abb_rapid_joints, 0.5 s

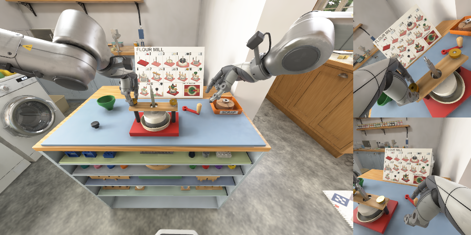R joints 116 85 -95 121 -83 42 -102, 519 -112 183, 0 58 -82, 100 -1 0, 28, tips 14 20 134, 17 81 135, 6 47 80, -11 44 71. L joints 132 77 -112 139 80 -60 84, 533 175 148, 0 1 -100, -99 11 0, 12, tips 15 -31 135, 17 -70 135, 7 -49 67, -11 -47 60. Torso joints 553. Camera 140 2 383, 77 1 -63, 2 -100 0
T_ROB_R: MoveAbsJ [116.4,84.6,-94.7,120.9,-82.6,41.7,-101.6], vmax, fine, tool0;
T_ROB_R: g_MoveTo 28.1;
T_ROB_R: Set_thumb [13.5,19.8,134.2];
T_ROB_R: Set_index [16.6,81.3,135.2];
T_ROB_R: Set_middle [6.3,47.0,80.0];
T_ROB_R: Set_ring [-10.6,43.5,71.1];
T_ROB_L: MoveAbsJ [132.3,77.5,-112.2,139.4,79.6,-59.6,84.4], vmax, fine, tool0;
T_ROB_L: g_MoveTo 12.1;
T_ROB_L: Set_thumb [15.3,-31.2,134.5];
T_ROB_L: Set_index [16.6,-70.4,135.2];
T_ROB_L: Set_middle [6.9,-48.7,67.5];
T_ROB_L: Set_ring [-10.7,-47.0,60.4];
Set_torso [553.3];

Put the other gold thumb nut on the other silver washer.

T_ROB_R: MoveAbsJ [116.4,84.5,-94.7,120.7,-82.6,41.7,-101.6], vmax, fine, tool0;
T_ROB_R: g_MoveTo 28.5;
T_ROB_R: Set_thumb [13.7,20.3,134.3];
T_ROB_R: Set_index [16.5,81.1,135.2];
T_ROB_R: Set_middle [6.2,47.2,79.3];
T_ROB_R: Set_ring [-10.6,43.7,70.8];
T_ROB_L: MoveAbsJ [122.4,82.8,-101.2,126.8,119.0,-45.1,1.5], vmax, fine, tool0;
T_ROB_L: g_MoveTo 0.0;
T_ROB_L: Set_thumb [13.4,-42.2,131.2];
T_ROB_L: Set_index [18.0,-60.8,133.1];
T_ROB_L: Set_middle [6.9,-48.4,68.2];
